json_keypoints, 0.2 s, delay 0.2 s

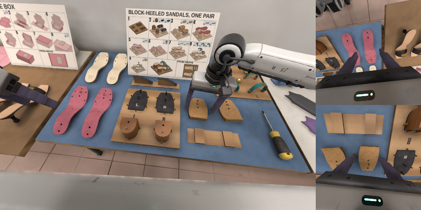R 442 -161 35, 0 1 -100, 19 98 1, 98. L 357 399 149, 27 -1 -96, 6 100 0, 85. Head 3 55. Camera 142 3 466, 57 3 -82, 5 -100 0
{"right": {"points": [441.6, -162.1, 154.5, 430.5, -219.1, 34.1, 452.5, -103.2, 35.0]}, "left": {"points": [324.4, 400.9, 264.2, 359.9, 451.4, 148.8, 353.2, 346.9, 148.5]}, "head": [0.048, 0.958]}

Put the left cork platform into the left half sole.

{"right": {"points": [441.8, -161.5, 134.0, 430.7, -219.6, 14.1, 452.7, -103.6, 14.0]}, "left": {"points": [324.7, 401.3, 263.9, 360.2, 451.9, 148.5, 353.4, 347.4, 148.1]}}
